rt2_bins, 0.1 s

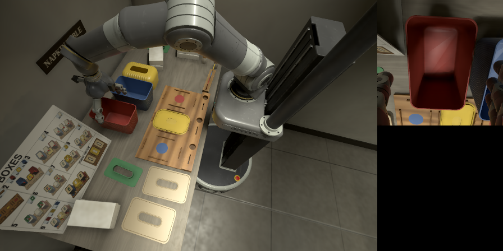R 635 190 174, 0 1 -100, 1 -100 -1, 152, tips 0 -88 177, 30 91 178, 0 87 179, -30 92 177. Base. Camera 204 553 836, 7 -48 -88, -96 -26 7

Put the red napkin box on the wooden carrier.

0 128 128 128 128 128 128 0 128 132 128 128 125 128 128 124 128 128 125 128 128 128 128
